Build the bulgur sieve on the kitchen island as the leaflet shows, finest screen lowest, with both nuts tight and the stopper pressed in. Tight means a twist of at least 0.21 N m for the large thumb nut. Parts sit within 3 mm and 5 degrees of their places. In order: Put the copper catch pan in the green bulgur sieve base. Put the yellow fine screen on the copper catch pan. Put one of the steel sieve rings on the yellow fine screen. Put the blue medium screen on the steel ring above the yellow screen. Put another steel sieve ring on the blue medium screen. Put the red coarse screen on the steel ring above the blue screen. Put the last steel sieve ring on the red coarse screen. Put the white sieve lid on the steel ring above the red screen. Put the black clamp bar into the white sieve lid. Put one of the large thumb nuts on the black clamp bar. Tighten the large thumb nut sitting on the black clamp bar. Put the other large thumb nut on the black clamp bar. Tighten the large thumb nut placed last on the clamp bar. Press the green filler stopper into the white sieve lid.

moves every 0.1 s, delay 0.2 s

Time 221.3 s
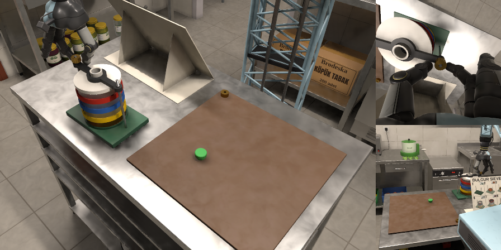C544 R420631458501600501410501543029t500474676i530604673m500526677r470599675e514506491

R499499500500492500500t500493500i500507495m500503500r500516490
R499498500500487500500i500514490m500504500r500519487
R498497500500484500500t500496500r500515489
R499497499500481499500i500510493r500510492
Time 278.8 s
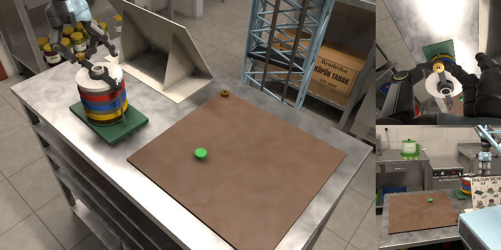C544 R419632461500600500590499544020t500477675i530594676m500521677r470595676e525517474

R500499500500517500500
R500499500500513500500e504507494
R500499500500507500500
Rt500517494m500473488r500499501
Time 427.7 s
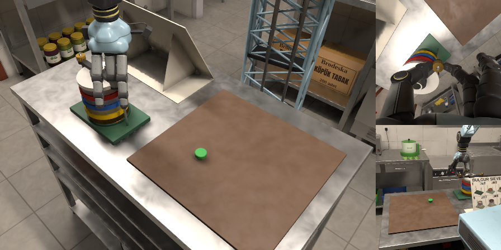C544 R453631430501600500493500400021t500476676i530596676m500520677r470599675e516494499

R501499500500520500500t500518493i500499500m500475489r500499500
R501499500500520500500t500514495i500498501m500481493r500498500
R501499500500520500500t500510496m500486495r500498501
R501499500500520500500t500513495m500483493r500497501
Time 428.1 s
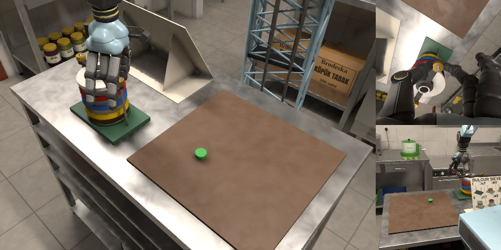C544 R453632430501600500466500406021t500476676i530595676m500520677r470598676e518494497

R501499499501521500500t500515494i500501500m500479491
R501499499501521500500t500517493m500475489r500499500
R501499499500520500500t500515495m500479492r500499500
R501499500500520500500t500517494m500476490r500501500
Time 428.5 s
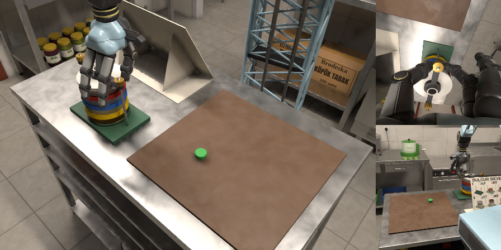C544 R453631430501600500441500419021t500476676i530594677m500520677r470594677e521494494

R501499500500520500500t500519493m500473488
R501499499500520500500t500521491m500469485
R501499500500520500500t500522491m500468485
R501499500500520500500e509501491
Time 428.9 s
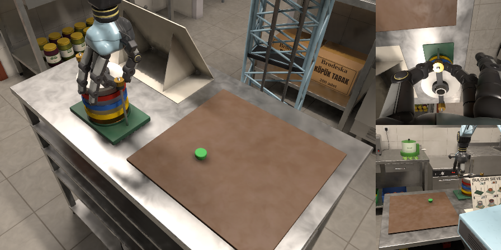C544 R453632430501600500421500439021t500477676i530595677m500520677r470595676e524494492

R501499500500520500500
R501499499500520500500
R501499499500520500500
R501500499501519500500
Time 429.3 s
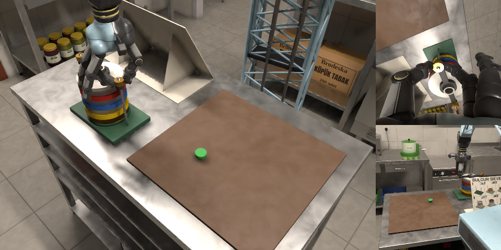C544 R453632430500600499407500463020t500477675i530595677m500520677r470595677e527495489

R501500499500513500500
R501499499500506500500
hold
hold
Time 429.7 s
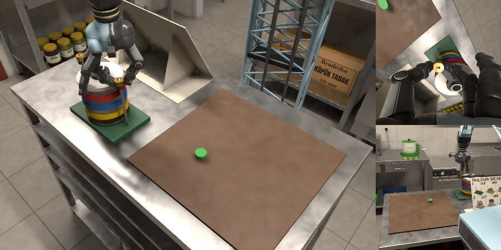C544 R454632430500600500401500487020t500477675i530595677m500521677r470595677e529495486

Rt500517493m500473488
Rt500507498m500489497
Rt500499500m500500501
Rm500501500
R500500500t500499500
Rt500499500m500500499
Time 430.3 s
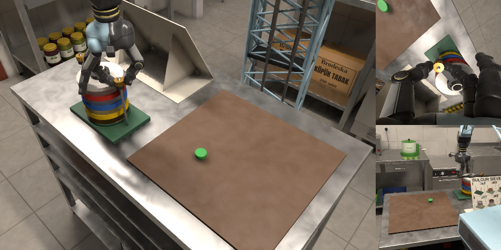C544 R454631430500600500401500488022t500477676i530595677m500522678r470595677e529495486

Rt500497499m500501499
R500500500t500496499m500502499
Rt500497500
Rm500501500
R500500500500498500500i500514493r500513493
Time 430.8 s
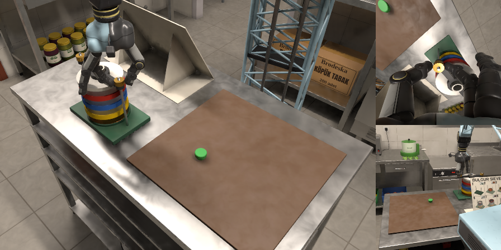C544 R454631430500600500401500488028t500474675i530595677m500524677r470595677e529495486

R500500501500486500500i500517491m500501501r500517491
R500500501500472500500i500517490r500517490
R500500501500463500500i500510493r500515490
R500500500500460500500i500507495r500511491
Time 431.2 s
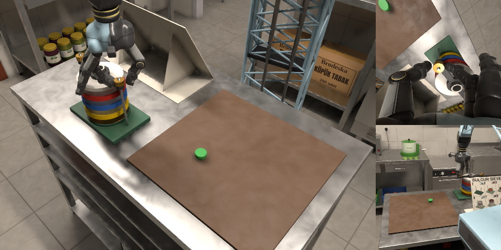C544 R454632429500600500402500481031t500472676i530606672m500526678r470605672e529495487

R500500500500460500500i500505496r500510491
R500499500500461499500i500505496
R500499500500461499500i500506495r500505496
R500500501500461500500i500507494
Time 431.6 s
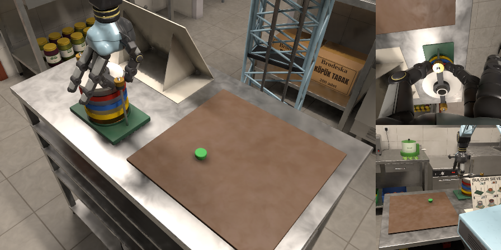C544 R454632430500600500425500434031t500472676i530616664m500526678r470620661e524494491

R500501501500461500500
R501500500500462500500
R500500500500467500500
R500500500500473500500i500501499
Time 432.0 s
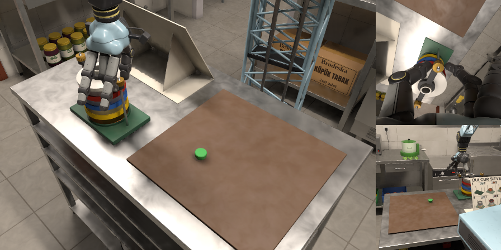C544 R454632430500600500471500404031t500472676i530623658m500526678r470625656e519494496

R500499500500484500500
hold
hold
hold
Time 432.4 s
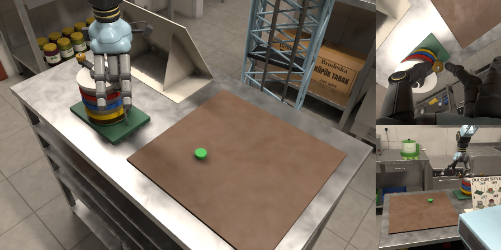C544 R454631430500600501509501400031t500472676i530624658m500526678r470625657e515494500

Rt500503500m500497500
Rt500504500m500495500
Rt500504500m500495500
Rt500499500m500495500
Rt500503499i500501499m500495498
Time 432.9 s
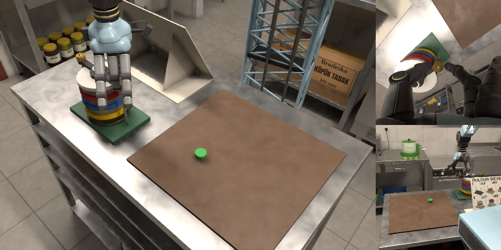C544 R453631430500600501509501400028t500473676i530623658m500524678r470625657e515494500

Rt500511496i500498501m500482493r500497503
Rt500520493i500495504m500471487r500493506
Rt500523491i500492506m500467484r500492507
Ri500493505r500492506
Ri500496503r500492506
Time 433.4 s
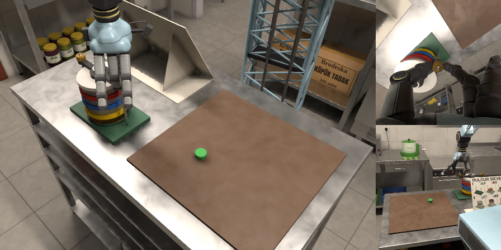C544 R454631430500600501509501400022t500475675i530618663m500521678r470622659e515494500

Ri500499501r500492506
Rr500492505
Ri500501499r500492505
hold
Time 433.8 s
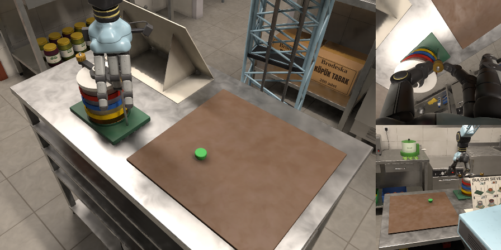C544 R454631430500600501509500400021t500476675i530608671m500521677r470613667e515494500

R500500500500506500500r500494503
R499500500500514500500i500497502r500494503
R499500500500519500500i500495503r500495503
R500500500500520500500r500495503
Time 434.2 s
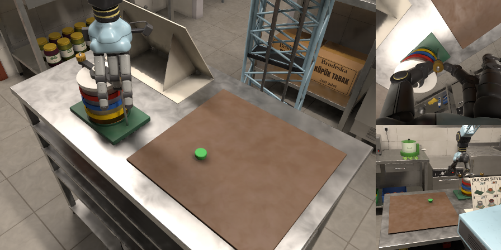C544 R454632430500600500506500400021t500476675i530608670m500521677r470604672e516494500

R500499500500520500500
R501499500500520500500i500498501r500498500
R501499501500521500500
R501500501500521500500i500498501r500499500
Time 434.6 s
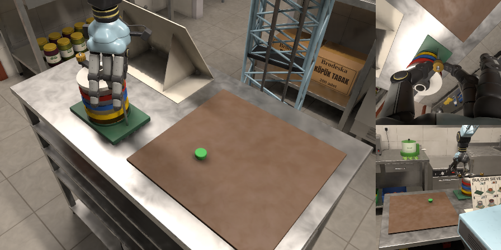C544 R453632430501600500480500402020t500476675i530604673m500520677r470598675e518494497

R501500500500520500500i500498501r500498501
R501499500500520500500
R500499500500520500500
R500499500501520500500i500498501
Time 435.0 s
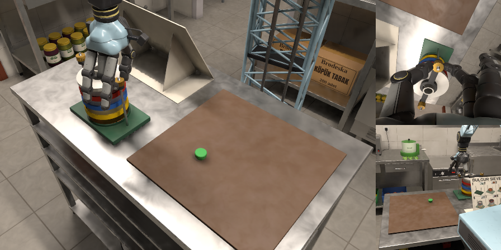C544 R453632430501600500453500412020t500477675i530602674m500520677r470596675e520494495

R500499500501520500500
R500499500500521500500
R500499500500521500500
R501499500500520500500
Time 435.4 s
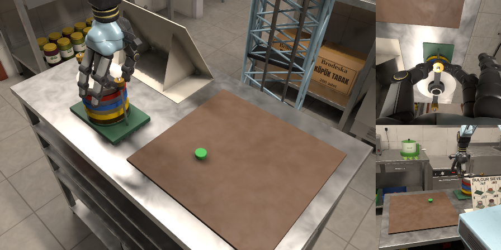C544 R453632430501600500431501428020t500477675i530600674m500520677r470595676e523494492

R501499500500520500500
R501499500500520500500
R501499500500520500500
R501499501500520500500
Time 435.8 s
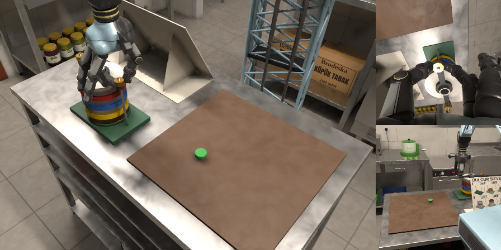C544 R454632430501600500413500450020t500477675i530600675m500520677r470595676e525494490

R501499501500521500500
R500499500501520500500
R500499500501514500500
hold
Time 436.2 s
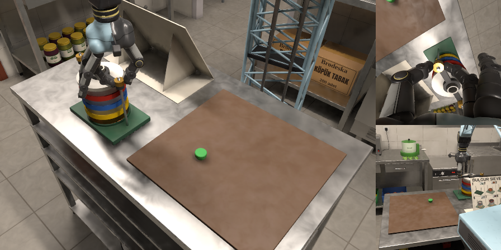C544 R454632430500600499403500476020t500477675i530600675m500520677r470595676e528495488

hold
hold
hold
R501499501
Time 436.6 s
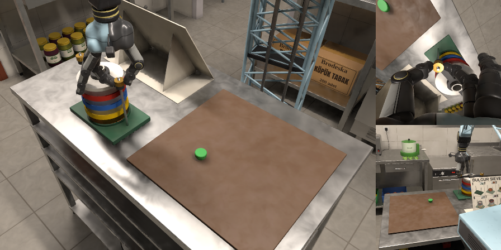C544 R453632430500600500401500487020t500477675i530600675m500520677r470595676e529495486

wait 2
Rt500512496m500481493
Rt500501500m500498500
Rt500499500m500501500
hold
Rt500499499
Rm500499499
Rt500497500m500501500
Rm500501499
Rt500498500
hold
R500499500500493500500t500501500
R500499500500479500500t500501500
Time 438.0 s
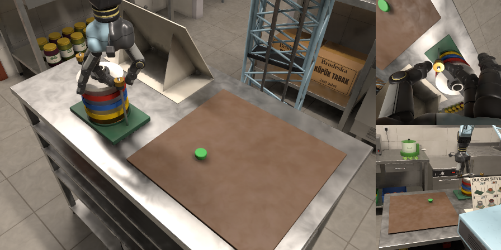C544 R454631430500600500401500488028t500473675i530600675m500524677r470595676e529495486

R500499500500466500500
R500500500499461500500
R500500500499461500500
R500500500500461499500i500502499r500502499
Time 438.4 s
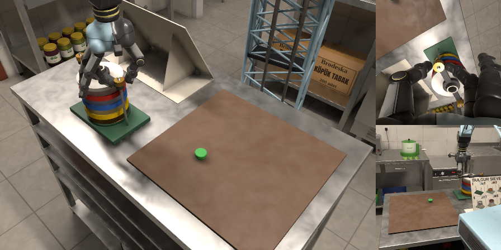C544 R454631430500600500407500463028t500474675i530600675m500525677r470595676e527495489

R500499500500461499500t500499501i500513492m500501501r500515492
R500500500500461500500t500498501i500515490r500519489
R500500501500461500500i500515490m500501501r500522486
R500500500500460500500i500513490m500501500r500515489
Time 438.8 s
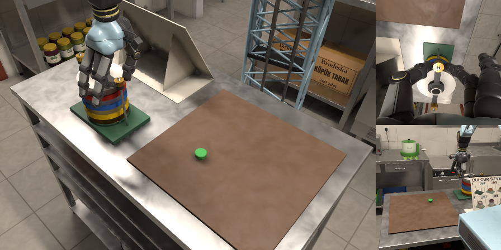C544 R454631430501600500440501420028t500474675i530603673m500525677r470599675e521494494

R499500500500463500500t500499500i500510492r500510492
R500500500500470500500i500507494r500506495
R500500500500479500500
Ri500502498
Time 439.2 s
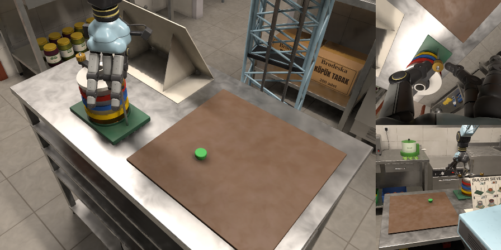C544 R453631430500600500490500400031t500472676i530620661m500526678r470621660e517494499

R500501500500497500500
R501500500
hold
Rt500501500m500499500
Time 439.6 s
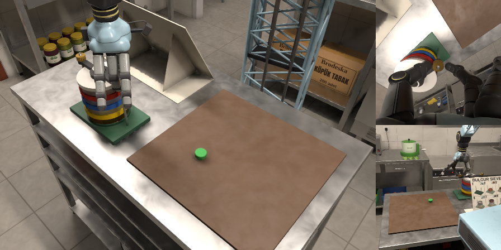C544 R453631430500600501509500400032t500472676i530624657m500526678r470624657e515494500

Rt500505500m500496500
hold
Rt500505500m500496500
Rt500499500m500496500
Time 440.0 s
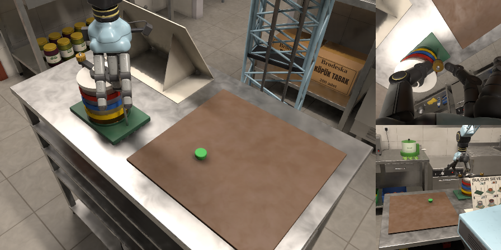C544 R453631430500600501509501400028t500474676i530624657m500524678r470624657e515494500

Rt500504499m500495499
Rt500513495i500495504m500481493r500496503
Rt500523491i500493506m500469486r500493506
Rt500525489i500492506m500466482r500493506
Rt500525490i500492506m500465483r500492506
Ri500492506r500492506
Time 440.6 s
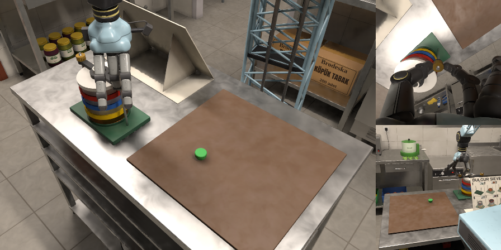C544 R453631430500600501509501400022t500476676i530621660m500521678r470621660e515494500

Ri500492505r500492506
Ri500492505r500492505
Ri500492505r500492505
R500499500500503500500i500492505
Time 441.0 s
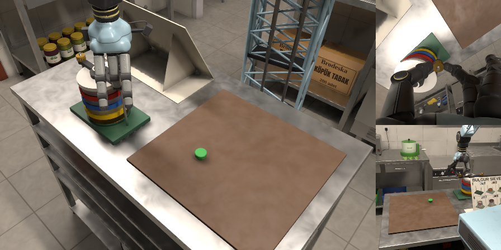C544 R453631430500600501509500400021t500476675i530611667m500521677r470612667e515494500

R500499500500510500500i500492504r500494503
R500499500500515500500i500492504r500495503
R500499500500517500500i500493503r500495502
R500499500500518500500t500524490r500496502
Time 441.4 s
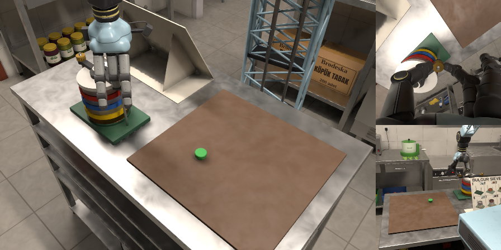C544 R453631430500600500504500400021t500477675i530601673m500521677r470604672e515494500

R500499500500518500500
R500499500500518500500i500499501r500496501
R500499500500518500500
R500499500500516500500
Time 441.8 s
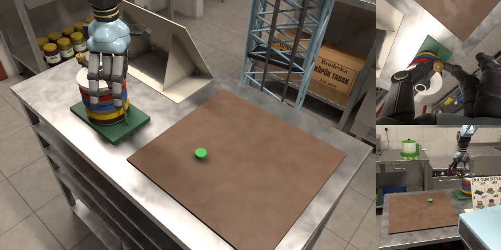C544 R453631430501600500480500402020t500477675i530595676m500520677r470598675e518494498

R500499500500512500500
R500499500500509500500
R500499500500507500500
R500499500500507500500
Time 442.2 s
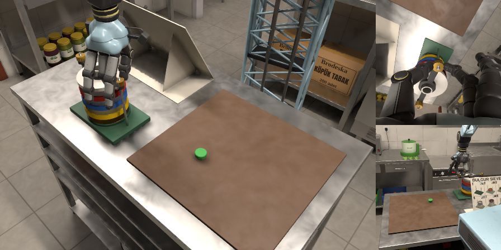C544 R453631430501600500460500408020t500477675i530595676m500520677r470595676e519494496

R500499500500506500500
R500499500501507500500
R500499500501507500500
R500499500500507500500
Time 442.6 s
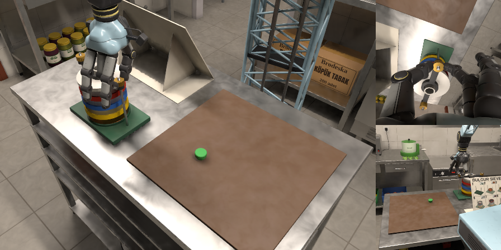C544 R453631430501600499452500412020t500477675i530595676m500520677r470595676e520494495

R500499500500506500500
R500499500500506500500
R500499500500507500500
R500499500500507500500
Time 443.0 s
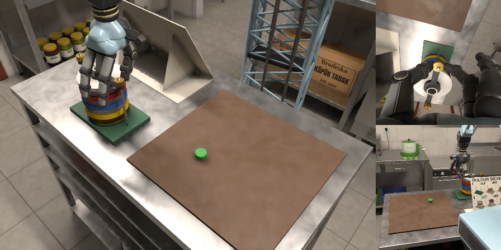C544 R453631430501600500445500417020t500477675i530595676m500520677r470595676e521494495

R500499500500507500500
R500499500500507500500
R500499500500507500500
R500499500501507500500
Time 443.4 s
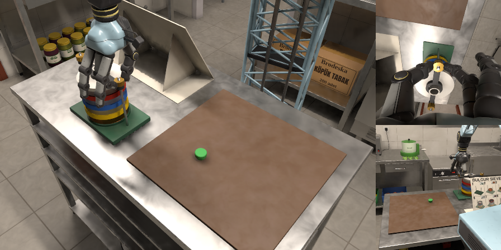C544 R453631430501600500438500421020t500477675i530595676m500520677r470595676e521494494

R500500500501507500500
R500499500500509500500
R500499501500513500500
R500499501500517500500
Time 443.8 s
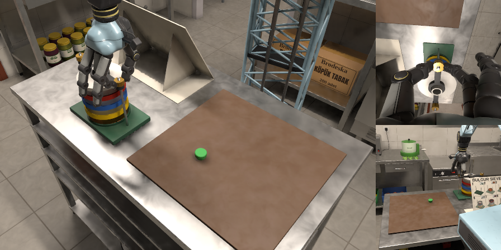C544 R453631430501600500432501427020t500477675i530595676m500520677r470595676e522494493

R501499500500518500500
R501499500500519500500
R500499500501519500500
R500499500501519500500
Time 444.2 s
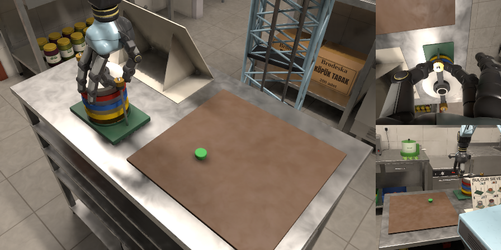C544 R453631430501600500419500442020t500477675i530595676m500521677r470595676e524494491

R500499500500519500500
R500499500500519500500
R500499500500519500500
R501499500500515500500
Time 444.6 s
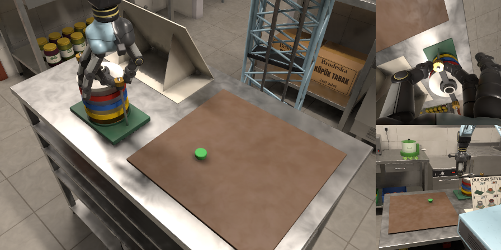C544 R453631430501600500407500464020t500477675i530595676m500521677r470595676e526495489

R500500500500496500500
hold
hold
hold
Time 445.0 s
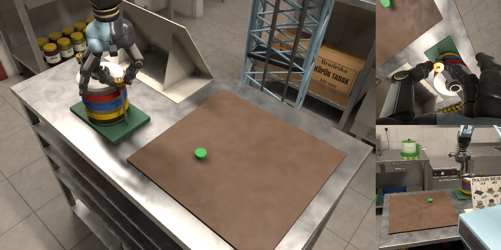C544 R454631430500600500403500477021t500477675i530595676m500521677r470595676e528495488

hold
R500500500500503500500
R500500500500504500500
R500500500500505500500
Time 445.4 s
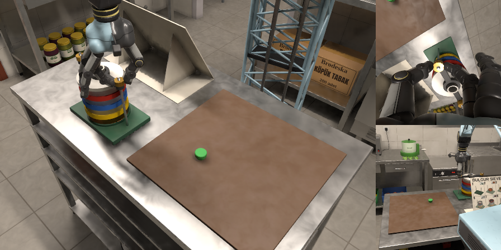C544 R454631430500600500404500472020t500477675i530595676m500521677r470595676e527495488

R500500500500505500500
R500500500500505500500
R500500500500505500500
R500500500500504499500
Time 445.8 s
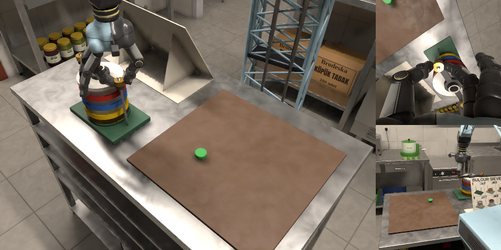C544 R454631430500600500403500477021t500477675i530595676m500521677r470595676e528495488

R500500501500504499500
R500500500500500500500
hold
hold
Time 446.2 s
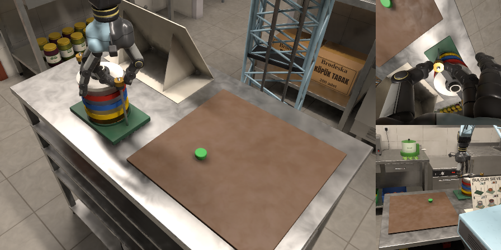C544 R454631430501600499402501481021t500477675i530595676m500521677r470595676e528495488

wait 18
Rt500514495m500478491
Rt500502499m500496499
Rt500499500m500500501
Rm500501500
Rt500499500
Rm500500499
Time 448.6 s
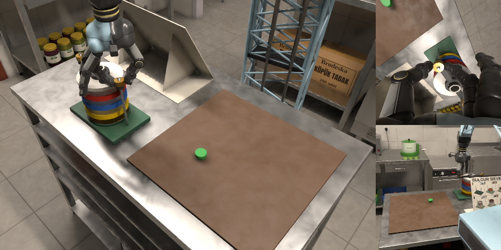C544 R454631430500600499402500480024t500475676i530595676m500522678r470595676e528495488

Rt500496500i500502499m500503500r500502499
Rm500504500
hold
Ri500514493r500512494
Ri500520489r500519489
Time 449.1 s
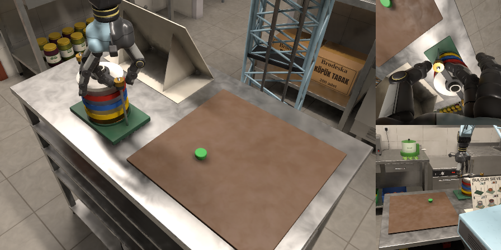C544 R454631430500600499402500480031t500472676i530596676m500526678r470596675e528495487

Ri500519488r500517490
Ri500512491r500517489
Rt500499500r500512491
Ri500506495
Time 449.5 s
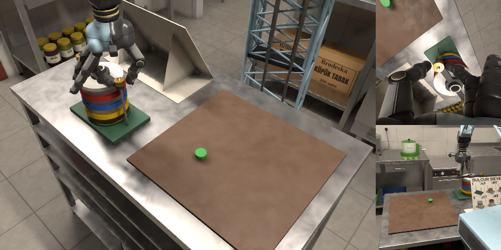C544 R454631430500600499402500480033t500471676i530615665m500527678r470614665e528495487

Rr500503497
Rr500503497
Rr500503497
Ri500505496r500503497
Rr500503497
